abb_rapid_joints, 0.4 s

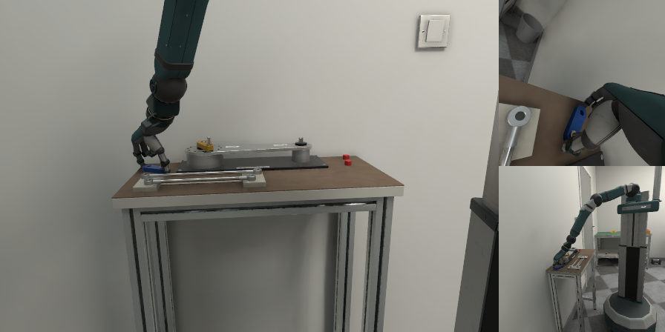R joints 38 96 51 -6 -23, 593 -420 866, -8 -23 -97, 94 -34 0, 49, tips 15 3 125, 15 90 126, 6 44 72. Torso joints 936. Base. Camera 154 378 1083, 22 -94 -25, -98 -22 -2
MoveAbsJ [38.3,95.8,51.1,-6.4,-23.0], vmax, fine, tool0;
g_MoveTo 49.2;
Set_thumb [14.9,2.6,124.8];
Set_index [15.0,90.0,125.8];
Set_middle [6.3,43.6,72.4];
Set_torso [935.9];
Set_base [0.0,0.0,0.0];

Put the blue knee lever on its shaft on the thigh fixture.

MoveAbsJ [38.4,93.3,54.4,-7.1,-23.1], vmax, fine, tool0;
g_MoveTo 34.2;
Set_thumb [16.0,15.0,124.5];
Set_index [16.1,77.3,125.6];
Set_middle [6.3,43.7,67.2];
